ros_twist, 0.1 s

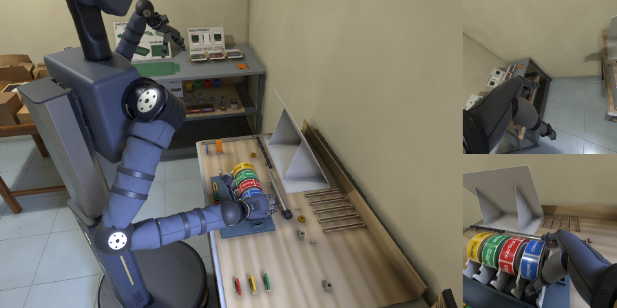R 292 -378 94, 47 48 -74, 78 -61 10, 96, tips 12 -14 122, 22 111 122, 4 115 124, -14 120 117, -31 110 99. L 528 295 421, 0 0 -100, -100 0 0, 96, tips 15 12 123, 21 -106 124, 4 -106 125, -13 -107 122, -28 -104 102. Base. Camera -305 -808 891, 58 53 -62, 67 -75 -1

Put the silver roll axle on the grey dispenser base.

right_twist: {linear: {x: -0.001, y: 0.000, z: 0.040}, angular: {x: 0.00, y: 0.00, z: 0.00}}
right_gripper: {position: 0.096}
right_thumb: {thumb_x: 0.000, thumb_y: 0.000, thumb_z: 0.000}
right_index: {index_x: 0.000, index_y: 0.000, index_z: 0.000}
right_middle: {middle_x: 0.000, middle_y: 0.000, middle_z: 0.000}
right_ring: {ring_x: 0.000, ring_y: 0.000, ring_z: 0.000}
right_little: {little_x: 0.000, little_y: 0.000, little_z: 0.000}
left_twist: {linear: {x: 0.000, y: 0.000, z: 0.000}, angular: {x: 0.00, y: 0.00, z: 0.00}}
left_gripper: {position: 0.096}
left_thumb: {thumb_x: 0.000, thumb_y: 0.000, thumb_z: 0.000}
left_index: {index_x: 0.000, index_y: 0.000, index_z: 0.000}
left_middle: {middle_x: 0.000, middle_y: 0.000, middle_z: 0.000}
left_ring: {ring_x: 0.000, ring_y: 0.000, ring_z: 0.000}
left_little: {little_x: 0.000, little_y: 0.000, little_z: 0.000}
cmd_vel: {linear: {x: 0.000, y: 0.000}, angular: {z: 0.00}}
